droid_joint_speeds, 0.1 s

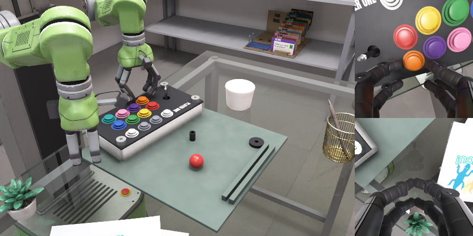R joints 9 -26 85 49 55 -143 90, 461 -261 113, -3 -2 -100, 73 -68 -1, 0, tips 18 -5 147, 18 6 147, -18 6 146, -18 -4 146. L joints -29 -46 75 81 124 142 -147, 336 58 75, 0 0 -100, -50 -86 0, 38, tips 18 27 147, 18 -27 146, -18 -26 146, -18 26 146. Torso joints 667. Base. Camera 912 -600 551, -47 69 -55, 84 55 -2

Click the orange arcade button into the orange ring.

[0.00, 0.00, 0.00, 0.00, 0.00, 0.00, 0.00, 1.00, 0.000, 0.000, 0.000, 0.000, 0.000, 0.000, 0.000, 0.000, 0.000, 0.000, 0.000, 0.000, 0.03, -0.03, 0.02, 0.02, -0.01, 0.01, -0.04, 0.86, 0.000, -0.036, 0.000, 0.000, 0.032, 0.000, 0.000, 0.032, 0.000, 0.000, -0.041, 0.000, 0.000, 0.000, 0.000, 0.00]
